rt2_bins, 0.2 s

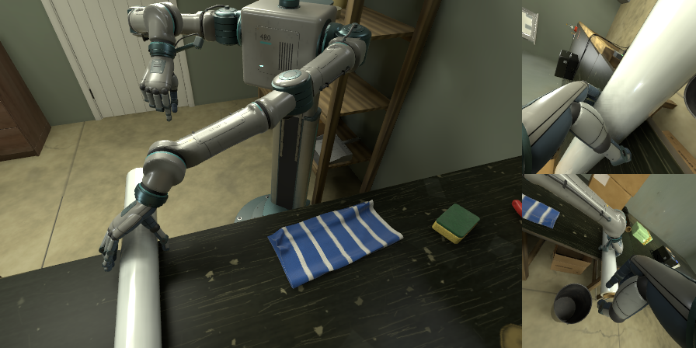R 467 -148 1016, 0 1 -100, 94 35 0, 11, tips 15 26 122, 15 68 123, 6 36 87, -8 31 78, -18 32 70. L 768 -31 853, 27 27 -92, -70 71 0, 93, tips 15 10 122, 21 -103 119, 4 -105 122, -13 -106 119, -29 -102 98. Camera 950 369 1410, -65 -34 -68, -46 89 0

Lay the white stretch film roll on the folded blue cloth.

0 128 128 128 128 128 128 226 128 128 128 128 128 128 128 128 128 128 128 128 128 128 128 128 128 128 128 128 128 5 128 122 128 128 132 129 128 134 128 128 133 128 128 131 130
